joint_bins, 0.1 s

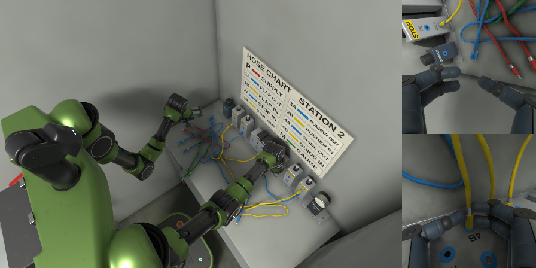R joints -15 41 46 -16 -85 -76, 696 -36 37, 7 42 -90, -8 90 42, 5, tips 0 -11 128, 12 11 130, -12 11 130. L joints 19 6 116 -13 -115 -40, 541 372 151, 64 0 -77, -72 34 -60, 23, tips 0 21 130, 12 -20 130, -12 -20 131. Torso joints 664. Base. Camera 212 -380 1277, 22 48 -85, 83 -54 -10

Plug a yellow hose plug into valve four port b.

128 128 127 128 128 128 0 128 128 128 128 128 128 128 128 128 128 128 128 128 128 128 47 128 128 128 128 128 128 128 128 128 128 128 128 128
